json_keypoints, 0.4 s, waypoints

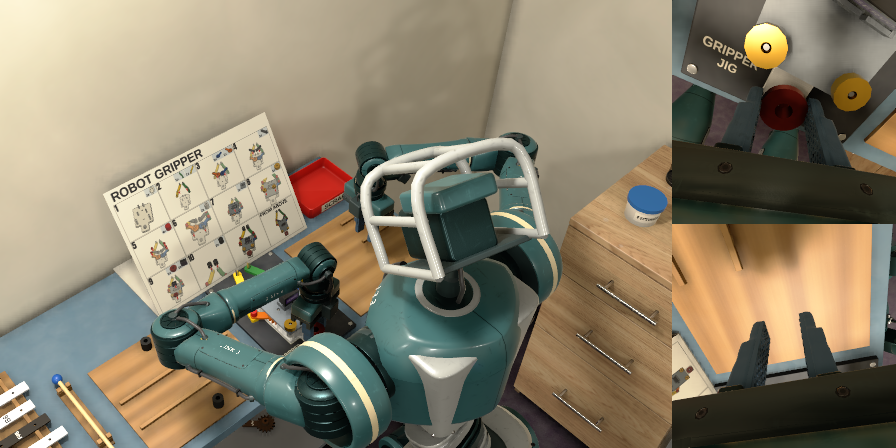R 423 -228 109, 0 0 -100, -100 0 0, 28. L 327 6 46, 0 0 -100, 27 -96 0, 37. Base. Camera -429 694 1386, 51 -49 -71, -67 -74 3
{"right": {"points": [422.9, -227.6, 228.6, 447.1, -227.8, 108.7, 399.0, -227.9, 108.6]}, "left": {"points": [326.6, 5.9, 165.7, 334.4, -21.7, 45.7, 318.9, 33.6, 45.7]}, "base": [0.0, 0.0, 0.000]}

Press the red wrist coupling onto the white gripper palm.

{"right": {"points": [423.4, -227.7, 229.4, 447.3, -227.7, 109.3, 399.2, -227.2, 109.4]}, "left": {"points": [326.5, 6.0, 164.6, 335.6, -27.0, 44.6, 317.4, 39.0, 44.5]}, "base": [0.0, 0.2, 0.000]}
